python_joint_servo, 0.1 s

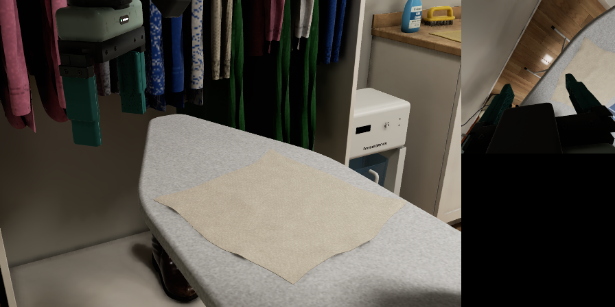R joints 15 40 17 100 -16 42 10, 499 -54 1078, 0 0 -100, 0 -100 0, 94. Camera 216 426 1272, 26 -88 -40, -96 -29 0
arm.servo_j([0.259, 0.704, 0.293, 1.746, -0.284, 0.734, 0.181])
arm.gripper.move(0.094)

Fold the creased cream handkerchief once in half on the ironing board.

pass
